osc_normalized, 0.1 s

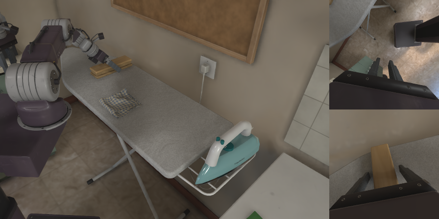R 690 -238 903, 45 -46 -77, -71 -70 0, 100. L 414 118 1021, 0 -1 -100, -95 33 0, 30. Camera -498 -547 1554, 79 2 -62, 4 -100 2

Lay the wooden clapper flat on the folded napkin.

[0.000, 0.000, -0.006, 0.000, 0.000, 0.000, -0.09, 0.000, 0.000, 0.000, 0.000, 0.000, 0.000, 0.46]
